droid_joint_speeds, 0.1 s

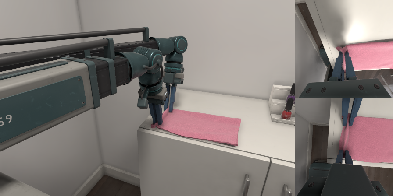R joints 12 31 31 4 -73 -13, 574 -270 824, 30 0 -95, 0 -100 0, 7. L joints -33 215 210 10 -105 -146, 676 -274 824, -30 0 -95, 0 -100 0, 8. Torso joints 563. Camera 28 -496 1175, 82 39 -41, 42 -91 -3

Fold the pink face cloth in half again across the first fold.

[0.00, -0.008, -0.008, 0.02, 0.03, -0.01, 0.94, 0.01, 0.004, 0.004, 0.01, -0.02, 0.00, 0.95, 0.106]
